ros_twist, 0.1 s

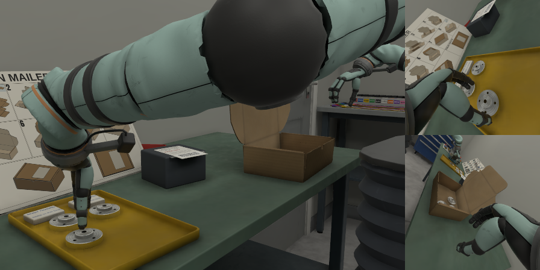R 438 -398 167, 9 19 -98, 45 87 21, 44, tips 13 11 105, 18 68 105, 4 67 105. L 421 498 54, 0 0 -100, -88 47 0, 67, tips 12 0 104, 18 -79 105, 4 -79 105. Base. Camera -114 760 276, 70 -69 -18, -70 -71 0

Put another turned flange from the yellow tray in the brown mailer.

right_twist: {linear: {x: 0.000, y: 0.000, z: 0.000}, angular: {x: 0.00, y: 0.00, z: 0.00}}
right_gripper: {position: 0.044}
right_thumb: {thumb_x: 0.000, thumb_y: 0.000, thumb_z: 0.000}
right_index: {index_x: 0.000, index_y: 0.000, index_z: 0.000}
right_middle: {middle_x: 0.000, middle_y: 0.000, middle_z: 0.000}
left_twist: {linear: {x: 0.005, y: -0.004, z: -0.089}, angular: {x: 0.00, y: 0.00, z: 0.00}}
left_gripper: {position: 0.067}
left_thumb: {thumb_x: 0.000, thumb_y: 0.000, thumb_z: 0.000}
left_index: {index_x: 0.000, index_y: 0.000, index_z: 0.000}
left_middle: {middle_x: 0.000, middle_y: 0.000, middle_z: 0.000}
cmd_vel: {linear: {x: 0.000, y: 0.000}, angular: {z: 0.00}}
